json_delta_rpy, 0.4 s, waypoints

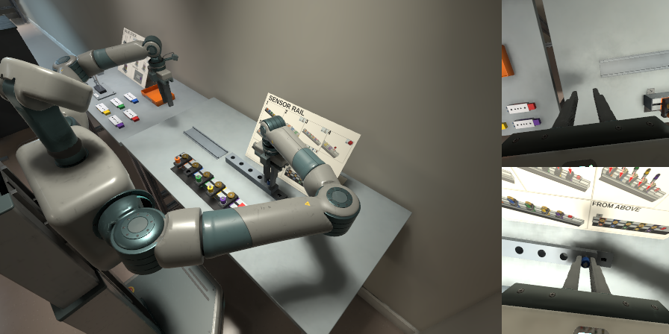R 568 -156 53, 0 0 -100, 0 -100 0, 20. L 526 481 158, 0 0 -100, 0 -100 0, 38. Base. Camera 52 -587 814, 49 51 -71, 71 -70 -1

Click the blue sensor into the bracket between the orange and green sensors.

{"right": {"position": {"x": -16.7, "y": 21.3, "z": 70.7}, "rotation": {"roll": 0.1, "pitch": -0.1, "yaw": 0.0}, "grip": 0.00}, "left": {"position": {"x": -0.1, "y": 0.0, "z": 0.1}, "rotation": {"roll": 0.1, "pitch": 0.0, "yaw": 0.0}}, "base": {"forward": -0.2, "left": -0.2, "turn_left": 0.0}}
